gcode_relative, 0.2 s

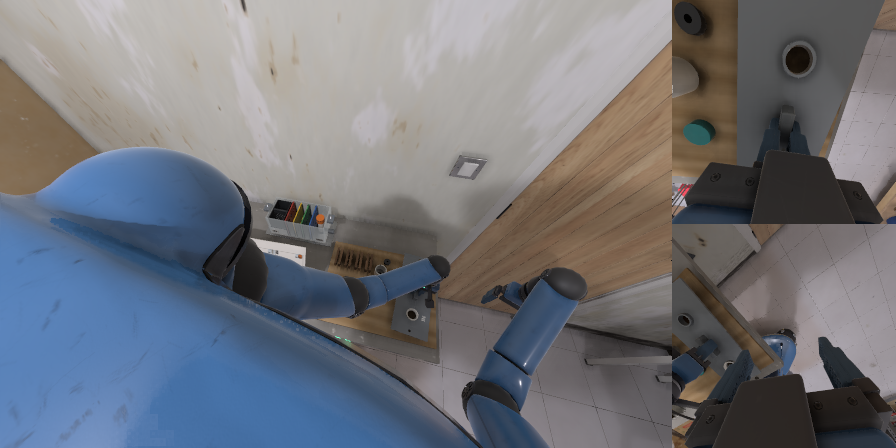R 547 -251 216, 0 0 -100, 0 -100 0, 94. L 512 -26 60, 0 0 -100, 32 -95 0, 16. Base. Head 38 55. Camera 88 44 936, 45 35 -82, 62 -79 0

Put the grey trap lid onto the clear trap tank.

T2 G91 G1 X0.2 Y0.1 Z16.9 A0.0 B0.0 C0.0 S0.0
